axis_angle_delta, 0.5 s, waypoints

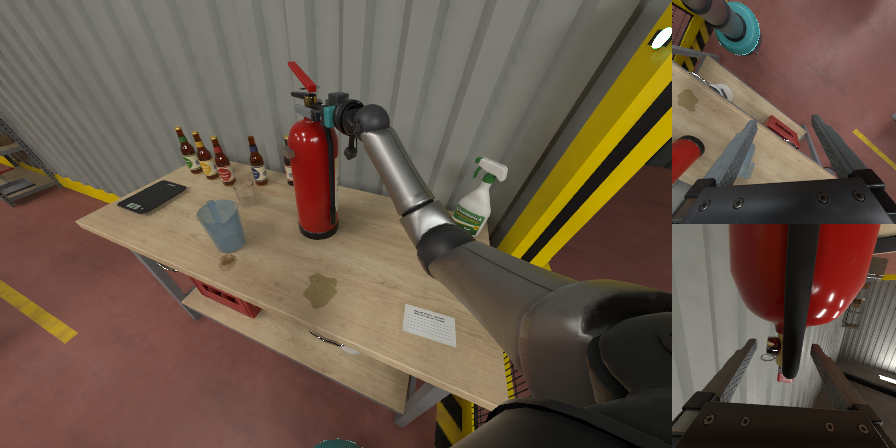R 699 -219 422, 98 19 -7, -19 98 0, 80. L 419 349 395, 0 0 -100, 0 100 0, 80. Camera 88 -32 579, 69 -28 -67, -38 -93 0

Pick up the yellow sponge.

right position: -4.3 -0.9 0.2
left position: 0.0 0.0 0.0
